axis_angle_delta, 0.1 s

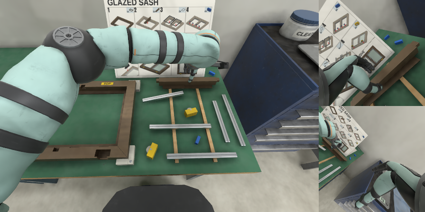R 367 -419 348, 0 0 -100, 100 0 0, 81, tips 13 -10 103, 18 89 104, 3 89 105. L 585 -139 61, -1 1 -100, -100 -1 1, 41, tips 12 -12 104, 18 -66 105, 3 -67 105. Base. Camera 184 -4 431, 56 -2 -83, -3 -100 0

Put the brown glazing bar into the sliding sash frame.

right position: 0.0 0.0 0.0
left position: 0.3 -0.2 -0.9; rotation: -0.53 -0.85 -0.04 0.7; thumb: 0.0 0.0 0.0; index: 0.0 0.0 0.0; middle: 0.0 0.0 0.0
base: 0.0 0.0 0.0
